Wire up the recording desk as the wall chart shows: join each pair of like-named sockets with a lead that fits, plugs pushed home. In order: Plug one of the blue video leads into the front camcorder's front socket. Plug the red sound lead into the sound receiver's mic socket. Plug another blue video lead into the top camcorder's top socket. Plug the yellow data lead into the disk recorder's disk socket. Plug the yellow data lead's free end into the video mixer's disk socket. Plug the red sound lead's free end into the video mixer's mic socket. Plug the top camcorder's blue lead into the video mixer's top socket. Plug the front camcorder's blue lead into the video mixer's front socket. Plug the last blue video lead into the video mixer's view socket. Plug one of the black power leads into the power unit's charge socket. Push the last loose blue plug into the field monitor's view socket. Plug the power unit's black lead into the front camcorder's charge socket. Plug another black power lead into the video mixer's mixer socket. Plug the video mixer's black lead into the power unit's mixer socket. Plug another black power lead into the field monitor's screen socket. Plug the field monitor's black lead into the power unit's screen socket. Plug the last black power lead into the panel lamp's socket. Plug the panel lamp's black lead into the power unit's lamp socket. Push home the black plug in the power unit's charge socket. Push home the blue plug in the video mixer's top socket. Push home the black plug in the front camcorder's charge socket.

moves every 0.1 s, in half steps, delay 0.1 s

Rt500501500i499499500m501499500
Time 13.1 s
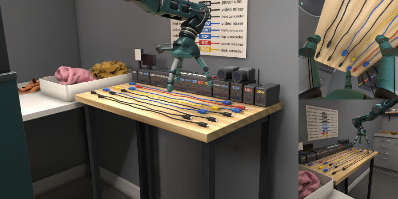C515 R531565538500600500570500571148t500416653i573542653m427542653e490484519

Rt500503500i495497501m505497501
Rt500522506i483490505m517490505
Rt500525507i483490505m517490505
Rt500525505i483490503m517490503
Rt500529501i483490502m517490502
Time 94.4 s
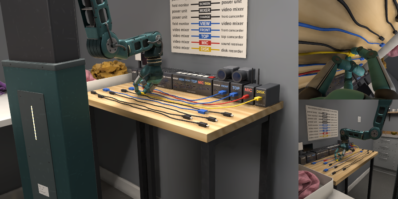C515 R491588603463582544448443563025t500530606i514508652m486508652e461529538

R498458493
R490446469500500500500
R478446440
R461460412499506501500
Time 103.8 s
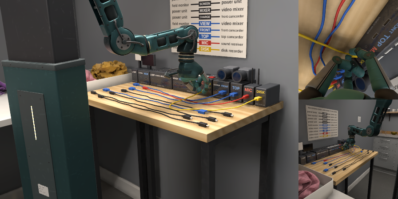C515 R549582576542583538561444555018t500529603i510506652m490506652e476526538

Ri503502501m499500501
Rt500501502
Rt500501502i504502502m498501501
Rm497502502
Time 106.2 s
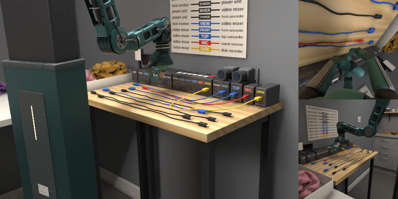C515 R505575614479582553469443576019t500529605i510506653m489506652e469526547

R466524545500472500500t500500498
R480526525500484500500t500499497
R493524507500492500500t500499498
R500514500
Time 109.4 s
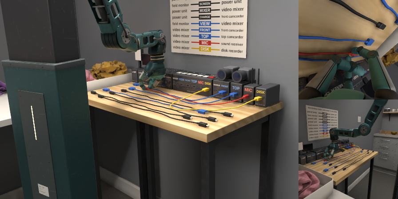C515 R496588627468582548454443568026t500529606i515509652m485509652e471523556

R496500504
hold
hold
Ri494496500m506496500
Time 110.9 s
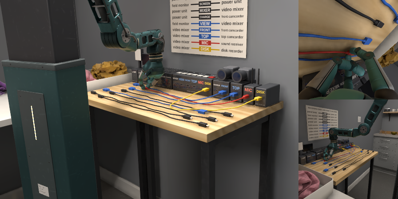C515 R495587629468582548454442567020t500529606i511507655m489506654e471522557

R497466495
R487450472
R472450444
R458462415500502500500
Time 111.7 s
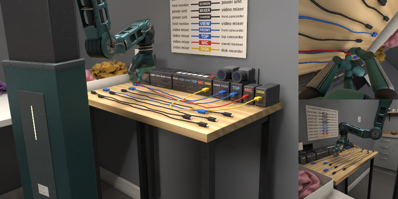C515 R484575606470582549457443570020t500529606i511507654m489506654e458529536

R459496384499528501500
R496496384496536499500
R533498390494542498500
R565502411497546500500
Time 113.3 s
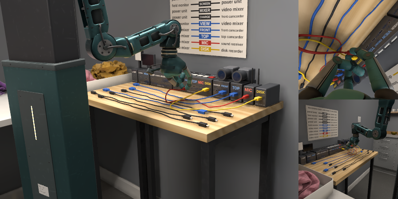C515 R533577574539583541558444559020t500529606i511507654m489506654e462529533

R529514528
R518508519501504499500
R513502512
R506500505500500500500
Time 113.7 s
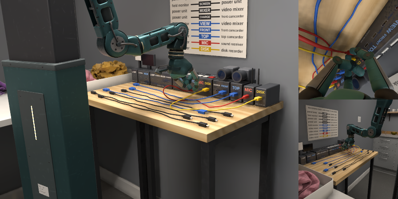C515 R540580580542584536564445554020t500529606i511507654m489506654e470527537

hold
hold
R501500499501498499500
R503500500504494496500
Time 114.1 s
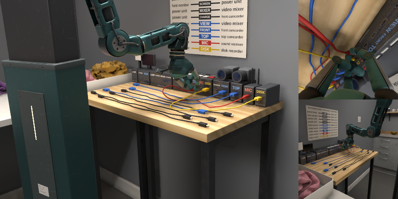C515 R541580581542584535564445554020t500529606i511507654m489506654e471527538

R506500500507492493500
R507500504505494494500
R507502507
hold
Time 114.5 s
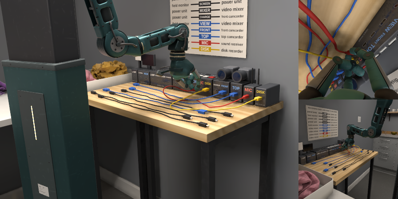C515 R542580581544581540559441555020t500529606i511507655m489506654e469528537

hold
hold
R500498500
hold
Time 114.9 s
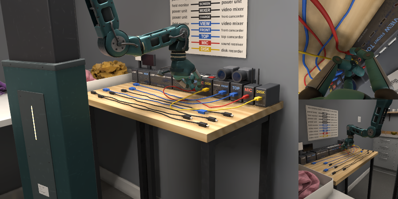C515 R543580582544580540559441555020t500529606i511507655m489506654e470527537

R503498503
R504500504
R506500505
R506500505
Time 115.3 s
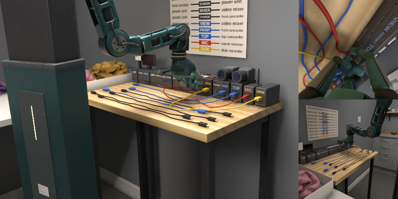C515 R543580583544580540559441555020t500529606i511507655m489506654e470527538

R506498505
R506498505
R506500505
hold
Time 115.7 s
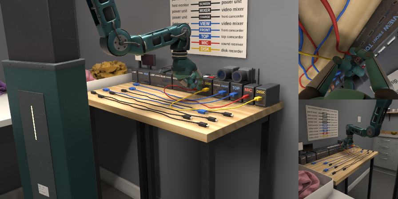C515 R544580584544581540559441555020t500529606i511506654m489506654e472527539

hold
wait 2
Rt500500501i503502500m494503500
Ri504503500m493504500
Rt500500498i506503500m493504499
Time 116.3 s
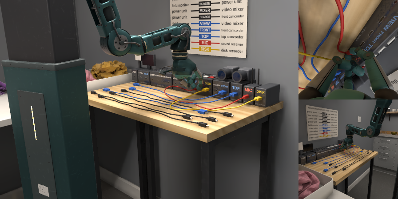C515 R544580584544581540559441555020t500529606i511507654m489507654e472527539

Rt500499497m495503500
Ri500500501m500500501
Ri498499500m502499501
Ri498499499m503498500
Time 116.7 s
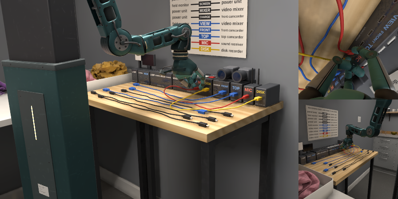C515 R545580584544580540559441555029t500529604i517510655m482510654e472527539

Rt500500501m502499499
Ri499500498
Rt500501502i499500498
Rt500501502
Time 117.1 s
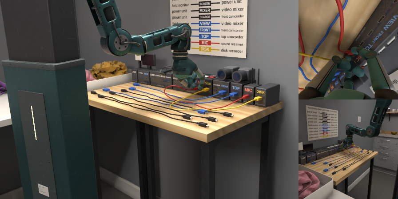C515 R545580584544580540559441555025t500529604i515509654m485509654e472527539

Rt500501502
R499500499
R490502494i500500501
R484504488499502501500
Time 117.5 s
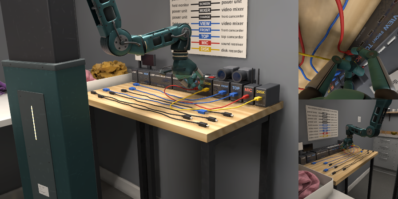C515 R545580584544580540559441555026t500530606i515508652m485509654e472527539

R484506488497502503500
R488506492
R493506496
Rm500500499
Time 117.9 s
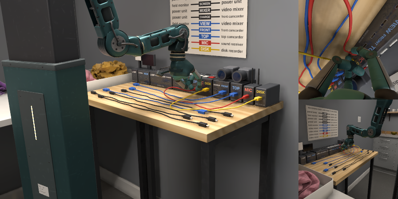C515 R542581582543581539560442555026t500530607i515509653m485509654e470527537

Ri500500499
hold
Ri494497499m506497500
hold
hold
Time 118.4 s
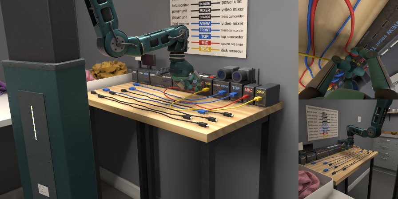C515 R541582582543581539560442555026t500530606i515508653m485509653e469527537

hold
Ri498499500
Ri497498500m503498499
Rt500499498i495497499m504498498
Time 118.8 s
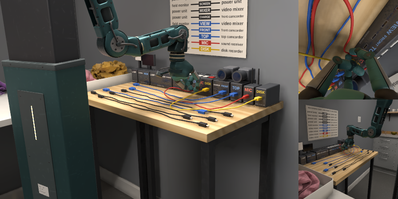C515 R541582582543581539560442555018t500530607i510506653m490506653e469527537

Rt500499497i495497498m505497497
Ri495497497
Ri495497496m505497497
Rm505497497
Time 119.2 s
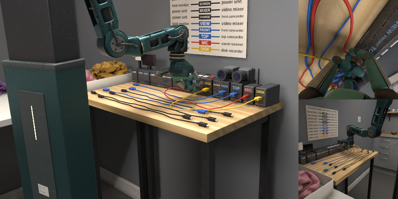C515 R541582582543581539560442555016t500529604i509505653m491505653e469527537

hold
hold
R504500501499502501500
R509500505
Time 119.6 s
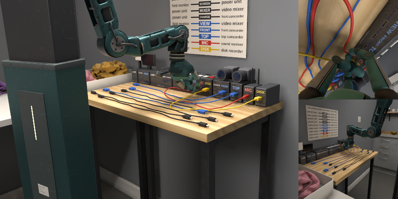C515 R541582582543581539560442555016t500529604i509505652m491505652e469527537

R512498508
R515496510i500500501m500500501
R518496513t500500499
R518498516m499500501
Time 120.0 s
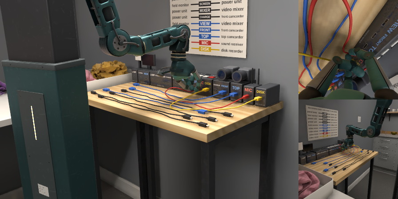C515 R542582582542583538562444555016t500529604i509505652m491505652e471527538

R519498517
R522496517t500500501i501501501
R524496518
hold
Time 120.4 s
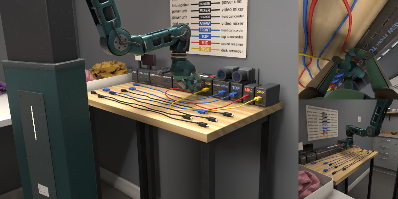C515 R543582582541583537562444555016t500529603i509505652m491505652e473527539

hold
R521492519
R521490519
hold
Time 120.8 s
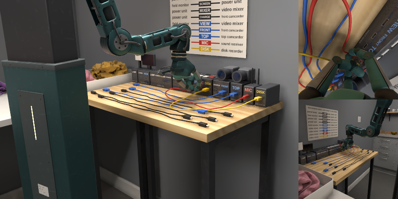C515 R543581583541583537562444555016t500529604i509505652m491505652e473526539

hold
R512498513
R512502513
R513506512
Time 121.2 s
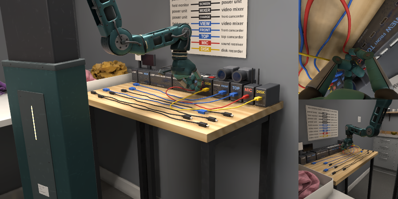C515 R544581583542583537562444555016t500529604i509505653m491505652e473526540

R515506510
R516504509
R516502509
R515500510
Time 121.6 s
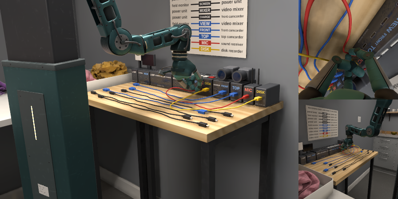C515 R544582583542583538561444555016t500529604i509505652m491505652e473526540

hold
R513498512
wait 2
R518500516
R521500519
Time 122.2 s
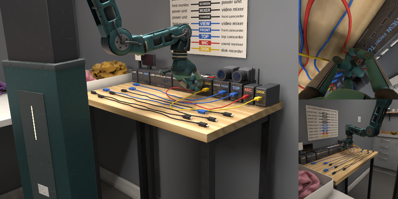C515 R544582583542583538562444555016t500529604i509505652m491505652e473526540

hold
hold
hold
hold
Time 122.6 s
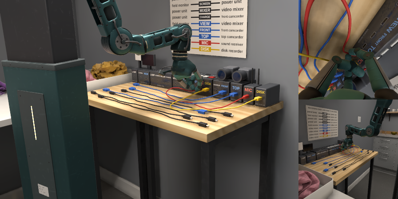C515 R544582583542583537562444555016t500529604i509505652m491505652e474526540

R513500509
R503500500
R487486491503496497500
R468472485501492499500t500500499i500500499m501499499
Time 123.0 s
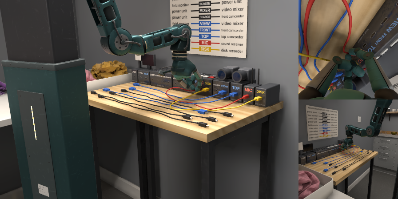C515 R543581583542582538561443555017t500529604i509505653m490506653e473527539

R442468499503478500500i499499499
R425472524504462498500t500500501
R422484546503452497500
R428492557501446499500
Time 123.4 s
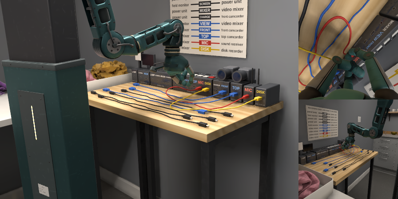C515 R533576584536581546551441563016t500529603i509505652m491505652e465528535

R433498561500442500500t500500501
R436500558499442501500t500501502
R438500555499444501500
R440498553499446501500t500500498
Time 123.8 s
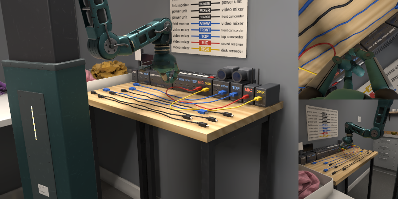C515 R517575597516581556522441578016t500529605i509505652m492505652e462529536

R440498553499444501500
R437500556500444500500
R436500563500444500500
R432502568500444500500
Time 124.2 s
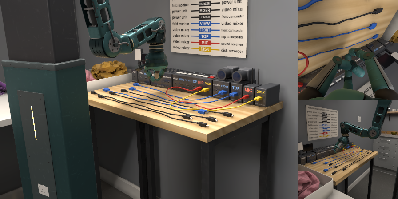C515 R503574608492582557489442581016t500529603i509505652m492505652e463528540

R430504567500446500500t500500501
R431508559500450500500
R441516552501460501500t500500502
R454522542501470501500t500500502
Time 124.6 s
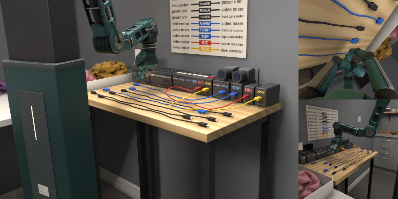C515 R490575620473582550461443572016t500529604i509505652m492505652e465526549

R473526524500482500500
R489528509500492500500t500500498
R499518501
R501506499
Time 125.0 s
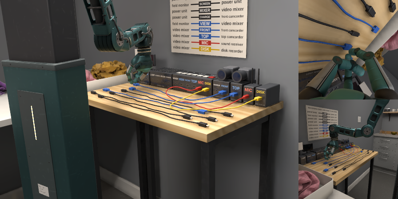C515 R481581628463582544448443563016t500529605i509505652m492505652e465525554

hold
hold
Rt500500501i507504500m493504500
Rt500500502
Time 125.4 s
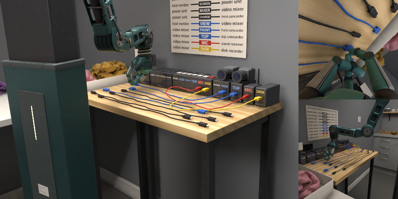C515 R481582627463582544448442563016t500529603i509505652m492505652e465525554

Ri507504499m492504500
Rt500500502i508504500m492505500
Rm494503501
Rt500500498
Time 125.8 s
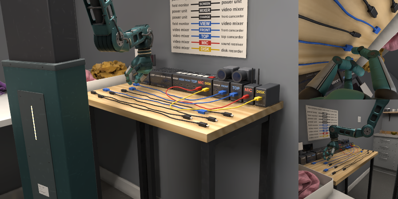C515 R481582627463582544448442563028t500529606i516509652m484509652e465525554

hold
hold
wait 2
R499514501501498499500t500500501
R496528502
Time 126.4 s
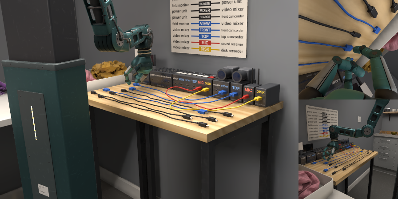C515 R481582627463582544448442563034t500529604i520512652m480512653e465525554

R496530502t500500502
R499524501t500500502
R500514500
R500506500
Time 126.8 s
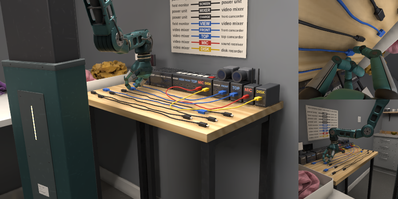C515 R481587628463582544447442563034t500529606i520512652m480512653e465525554

R500502500
hold
hold
Ri495497500m505497500
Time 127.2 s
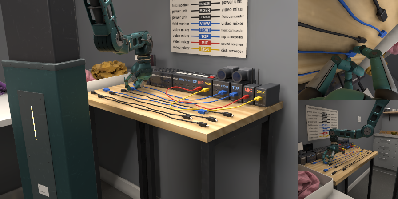C515 R481588628463582545447442563034t500529606i520512652m480512653e465525554

hold
hold
Ri496498500m503498499
Ri494497499m505497498
Ri493496498m506496497
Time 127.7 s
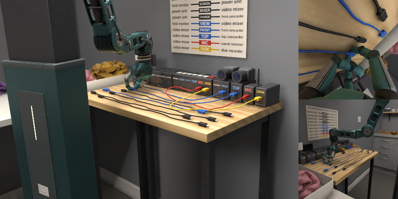C515 R481588628463582545447442563030t500529606i518510653m483510653e465525554

Ri491495497m508495496
Ri490494496m509495495
Ri489494495m510494495
hold
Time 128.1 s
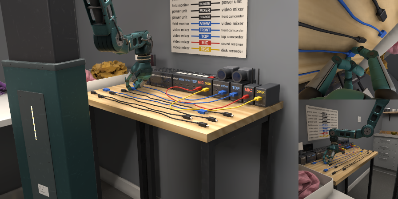C515 R481588628463582545447442563028t500529606i517510654m483510653e465525554

hold
R500482500
R498464496
R484450475
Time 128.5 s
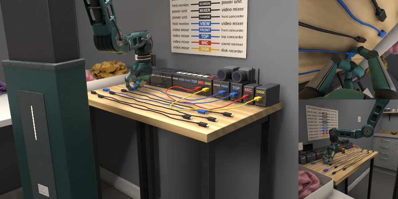C515 R481587628463582545448442563028t500529606i516509653m484509653e465525554

R467448450
R448460420500502500500
R436476398500506500500
R432488387499512501500
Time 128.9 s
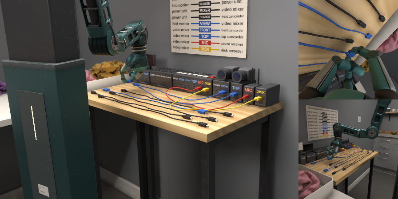C515 R476578621464582545447443563028t500529606i516509653m484509653e459528543

R439492388500518503500
R463498385500524503500
R496500384499530501500
R542500398494538500500
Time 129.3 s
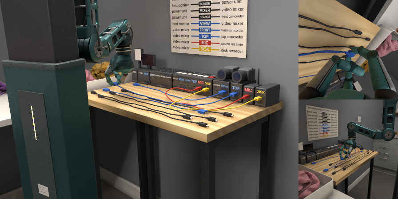C515 R463575594470582549457443569028t500529606i516509653m484509653e448529518

R577500416493544499500
R598502432494548500500
R604502445497550500500
R604504461501552501500
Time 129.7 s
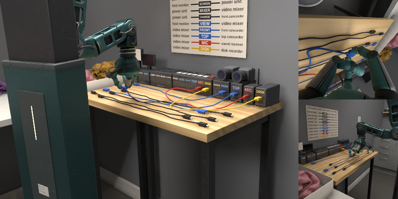C515 R474575577484583553476445580028t500529606i516509653m484509653e437527511

R602506475506554500500
R603504495506556500500
R604500512501556501500
R602500524500554500500
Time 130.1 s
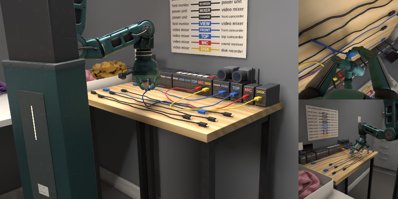C515 R499576570507581558513442580028t500529606i516509653m484509653e439528521

R598502531501554499500
R589504541503552500500
R580506552501548501500
R567512551499540501500
